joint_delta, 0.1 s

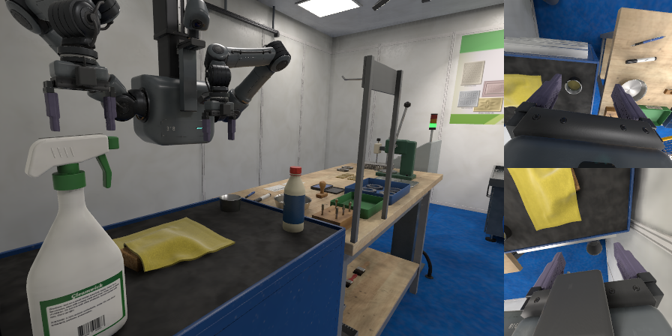R joints -19 137 21 99 -76 42 115, 447 -433 1233, 0 0 -100, 10 -99 0, 94. L joints 129 14 -95 120 -74 35 -160, 321 1 1187, 0 0 -100, 0 100 0, 94. Torso joints 455. Base. Camera 1124 -551 1254, -74 65 -18, 66 75 2

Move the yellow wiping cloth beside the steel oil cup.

R486513518503510505506500 L500500500500500500501500 B508502481
